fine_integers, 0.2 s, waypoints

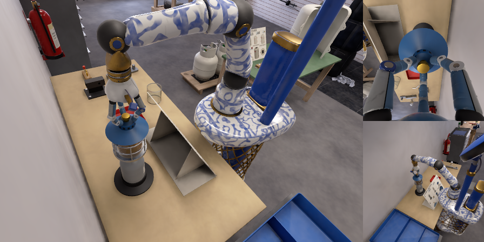R 558 99 389, 0 0 -100, 91 -40 0, 32, tips 0 -24 147, 21 12 147, -21 12 147. Base. Camera 616 558 839, -35 -61 -71, -91 40 10
55843,9932,38933,26315,17147,-3,3234,0,-2447,14662,2115,1224,14694,-2050,1170,14692,0,0,0

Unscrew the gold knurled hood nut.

55865,9951,38894,27107,15864,-5,3159,0,-2405,14659,2107,1212,14699,-1996,1160,14688,18,25,0
